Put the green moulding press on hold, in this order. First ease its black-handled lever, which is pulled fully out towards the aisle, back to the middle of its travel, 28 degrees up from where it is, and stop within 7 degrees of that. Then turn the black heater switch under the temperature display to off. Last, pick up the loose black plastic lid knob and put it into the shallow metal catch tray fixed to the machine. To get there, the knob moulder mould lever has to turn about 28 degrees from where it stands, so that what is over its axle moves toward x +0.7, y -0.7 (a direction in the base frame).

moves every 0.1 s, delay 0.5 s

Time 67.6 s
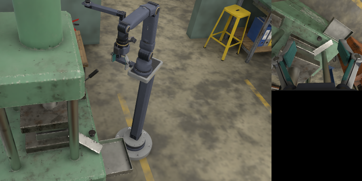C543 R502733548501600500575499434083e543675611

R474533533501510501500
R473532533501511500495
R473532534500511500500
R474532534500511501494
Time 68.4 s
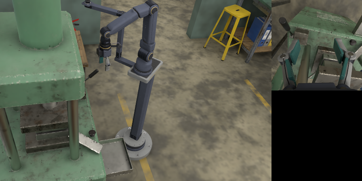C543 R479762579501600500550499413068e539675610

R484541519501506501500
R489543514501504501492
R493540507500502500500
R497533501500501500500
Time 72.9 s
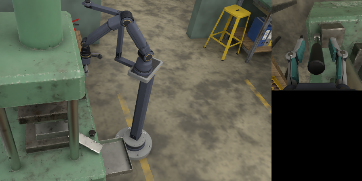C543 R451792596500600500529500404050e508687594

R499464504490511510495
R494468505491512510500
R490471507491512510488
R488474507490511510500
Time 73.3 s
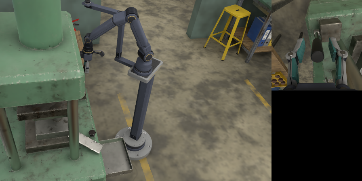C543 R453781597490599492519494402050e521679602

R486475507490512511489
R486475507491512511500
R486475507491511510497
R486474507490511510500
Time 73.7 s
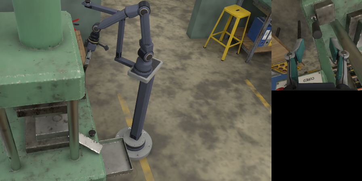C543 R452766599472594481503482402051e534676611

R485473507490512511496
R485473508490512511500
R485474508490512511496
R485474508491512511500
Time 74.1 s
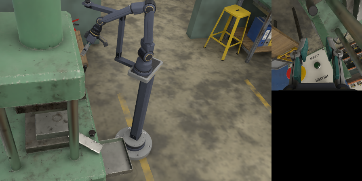C543 R446754603454585475490467406036e541675615

R487475508491511510497
R490480506493509508500
R492485503495507506500
R496492501497503504500
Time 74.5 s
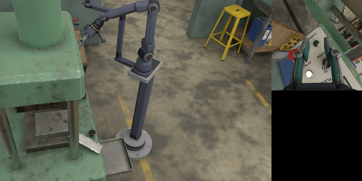C543 R440743606436572473480451415030e546675618

hold
R500500500
hold
R499501499
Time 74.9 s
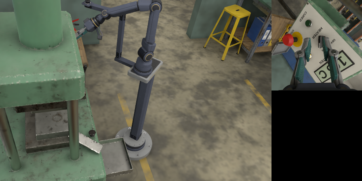C543 R434733609423560476475439425025e549675620

R494506498
R489510496
R488511495
R489510496
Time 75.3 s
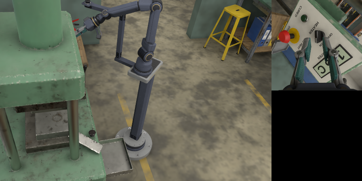C543 R434732609422557476476437427025e549675620

R493506497
hold
R499500499
R499500499500500500475
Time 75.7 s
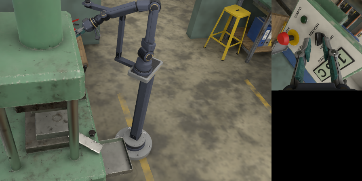C543 R430735608422557476476437426025e544675618

hold
hold
hold
hold
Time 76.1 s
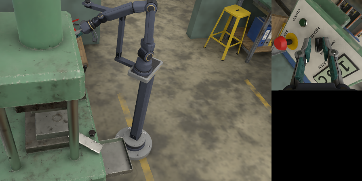C543 R428737607422557476476437427024e541675616

hold
hold
hold
hold
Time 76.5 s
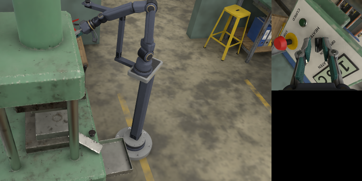C543 R428737607421557476476436427023e541675616

hold
R499502501508495502500
R499502501517488505500
R499502501526482507500
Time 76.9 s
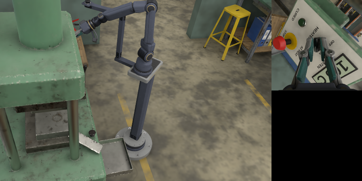C543 R428736607421557476477437426013e541675616

R498501500532477509500
R498501499536474510500
R498500498538473511500
R498500498539473512500
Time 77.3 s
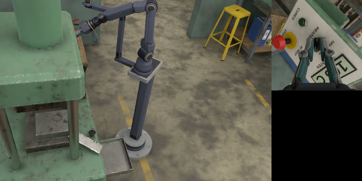C543 R428736607421556476483442420013e542675616

R498500498538472512500
R499500498537472511500
R499500497534473510500
R500500496527478508500
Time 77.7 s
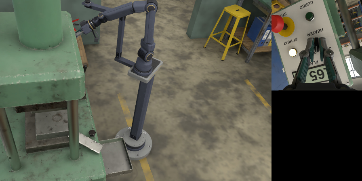C543 R428737607422557476520487403009e541675616

R500500495520484505524
R500500495511490502500
hold
hold
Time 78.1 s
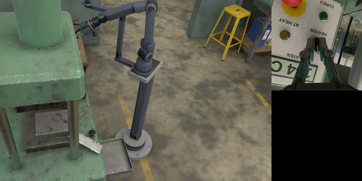C543 R428736608421557478552543426012e541675616

hold
hold
hold
R499500499500499500500
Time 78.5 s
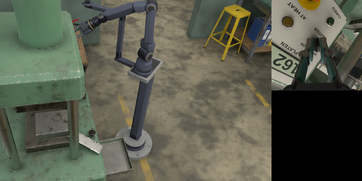C543 R428736608421557479559563449013e542675617

hold
hold
R506496501501499496500
R513493501502499491507
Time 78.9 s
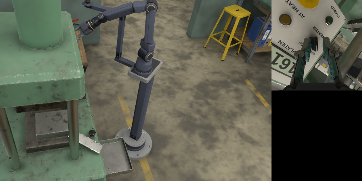C543 R428736607422558477560562450034e541675616

R520499495504500488500
R524507484505501486510
R525517472504501486500
R524525465504501487514
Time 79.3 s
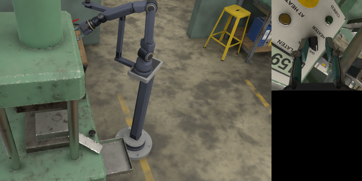C543 R428736607422558476561562451036e542675617

R523529462503501487500
R523529462502501488508
R524528459501502489500
R523528457501502490504
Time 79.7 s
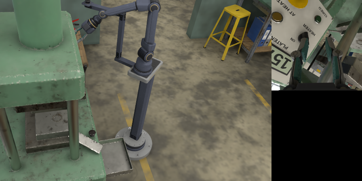C543 R437737602434572480572553454037e546675618

R522528458500503490500
R521529459499503490505
R520528458499504492500
R520527457498504493504
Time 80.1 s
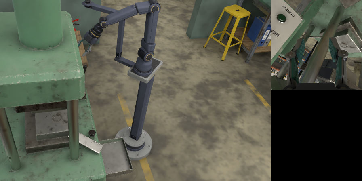C543 R447749586448584485579541455053e543675614

R519528458497505493500
R517529459497506494505
R517530459497506495500
R518530458496507495503
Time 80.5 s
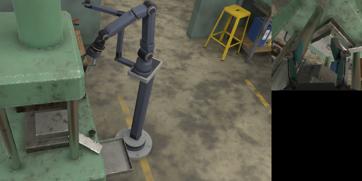C543 R457762567460591487582529451061e536676606

R517529459495508496500
R515529460494508497500
R516528459494508497500
R516527457494509498500
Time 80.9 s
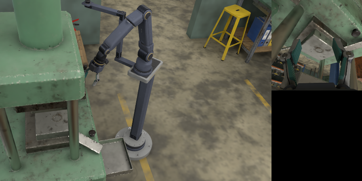C543 R464775548468594487580520443069e528679594

R515527457494509498500
R514527457495508497500
R510530461495508498500
R507533467496506498500
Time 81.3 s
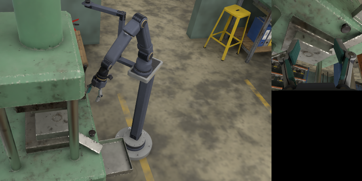C543 R472788530471595485573511433070e524686579

R501530477497504499500
R497523488
R497513495
R498504499499500500500
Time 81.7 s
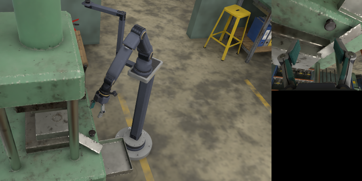C543 R478800511473594482564504423070e525696563

hold
hold
R497508498500500500497
R494517496500500500494
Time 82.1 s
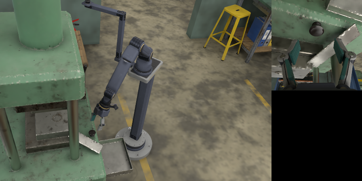C543 R479812503472594480560501420070e524704555

R493523496
R493525497500500500490
R495523497500500500493
R497518496
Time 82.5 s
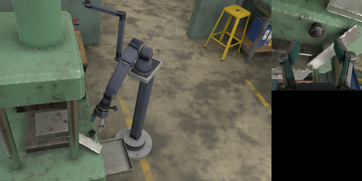C543 R478813503472594480560500420070e523705555

R499510498
hold
hold
R500500500500500500460
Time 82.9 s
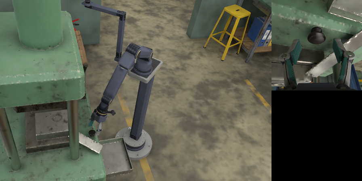C543 R475823501473594480560500420060e519713550

R500500500500500500460
R500500500500500500460
hold
R500500500500500500460
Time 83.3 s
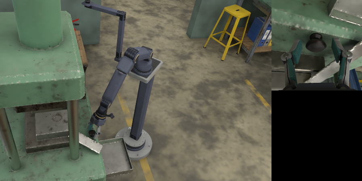C543 R475827500473594480560500420062e519715549

R500500500500500500460
R500500500500500500460
R500500500500500500490
R500500500500500500490
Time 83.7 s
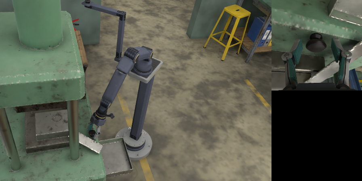C543 R475827500473594480560500420054e519715549

R500500500500500500490
hold
hold
hold
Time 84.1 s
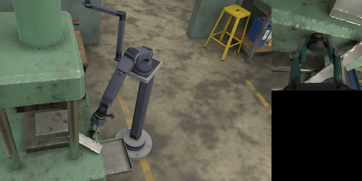C543 R475827500473594480560500420040e519715549

hold
R500492500
R500484501
R500479501
R500479500
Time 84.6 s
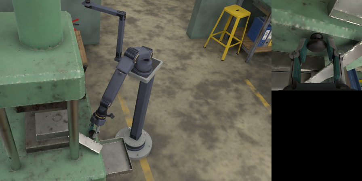C543 R475827500473594480560500420040e519715549

R500487500
R500496500
hold
hold
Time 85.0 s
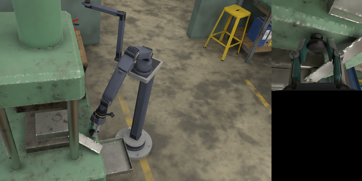C543 R475822500473594480560500420040e520711551

R511500495
R523500489
R534500483
R542501478
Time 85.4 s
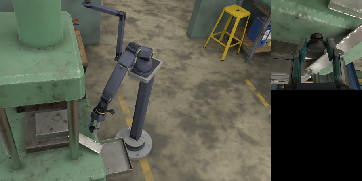C543 R475818500473594480560500420040e520709553

R545502476
R544505476
R541516479
R534527482
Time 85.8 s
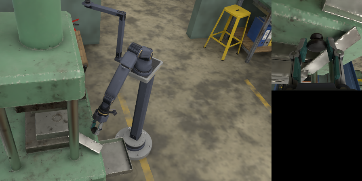C543 R481818497473594480560500420040e527709550

R521539489
R508545496
R501541499
R498532500
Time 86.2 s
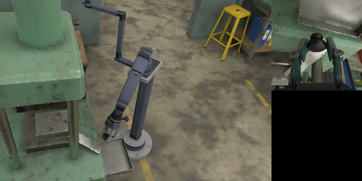C543 R501820486472594480559500420040e541714544

R499523500
R501515499
R501508500
hold
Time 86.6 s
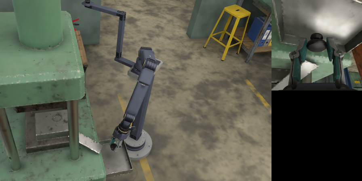C543 R508837483472594480559501420040e544728537

hold
R500503501500500500524
hold
hold
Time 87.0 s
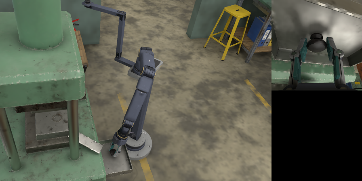C543 R508846482472594480560500420040e544734536

hold
hold
hold
hold
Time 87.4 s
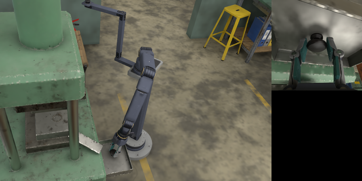C543 R508846482472594479560500420040e544734536

hold
R501495501
R504487503
R506478504500500500505
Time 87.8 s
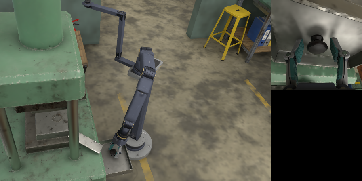C543 R508847482472594480560500420063e544734536

R506470506
R506466507500500500512
R507464506
R507468505501500500516
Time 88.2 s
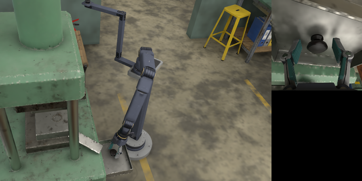C543 R509845483472594479560500420064e545732536

R505475504
R503484503
R501493501
hold
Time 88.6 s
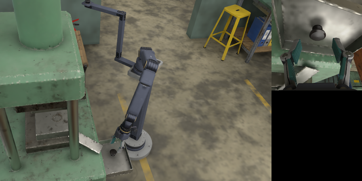C543 R512831485472594479560499420065e548719542

hold
hold
hold
hold
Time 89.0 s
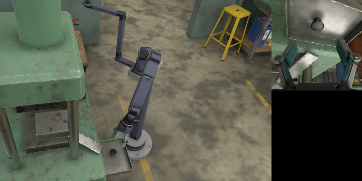C543 R514822487472594479560500420080e549713545

hold
hold
hold
hold
hold
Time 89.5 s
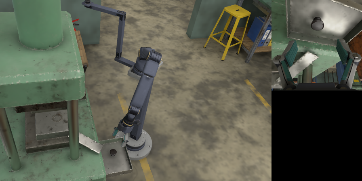C543 R514822487472594480560500420080e549713545

hold
hold
hold
hold
hold
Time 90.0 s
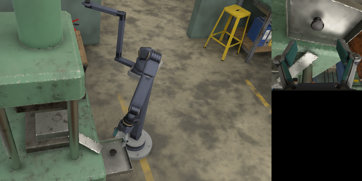C543 R514822487472594480560500420080e549713545

hold
hold
hold
hold
